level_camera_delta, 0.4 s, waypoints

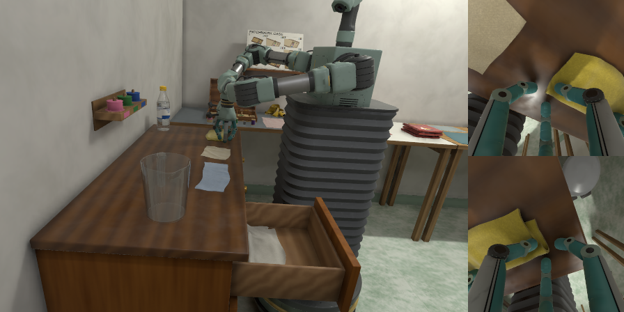R -22 396 1443, 0 100 0, 84 0 54, 33, tips 0 -24 146, 21 12 146, -22 13 147. L -14 396 1285, -1 100 0, -89 -1 46, 33, tips 0 24 146, 22 -12 147, -21 -13 147. Base. Camera 565, 3 35 94, 100 -7 0

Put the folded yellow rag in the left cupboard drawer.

R497502498500500499485t500507501i492496501m508495500 L496501502500500499486t500493501i492504500m506504500 B500500500
